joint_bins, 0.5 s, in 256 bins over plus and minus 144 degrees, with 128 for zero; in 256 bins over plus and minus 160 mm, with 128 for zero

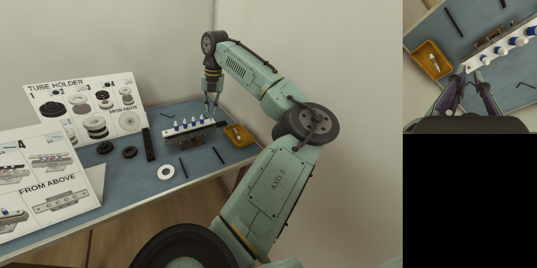R joints 67 108 -74 83 107 -107 -134, 721 -208 167, 0 0 -100, 42 91 0, 18. Torso joints 619. Base. Head -16 43. Camera 236 -23 494, 70 -20 -68, -28 -96 0

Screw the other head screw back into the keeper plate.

128 124 128 131 125 129 108 38 129 128 128 128 128 128
